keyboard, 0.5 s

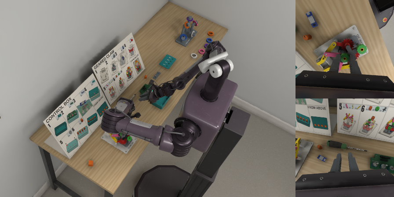R 162 1556 1187, -69 71 16, 24 1 97, 19. L 56 1590 940, 0 100 0, 38 0 -92, 25. Base. Camera 1674, 10 79 60, 99 -13 0

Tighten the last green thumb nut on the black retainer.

L> z22
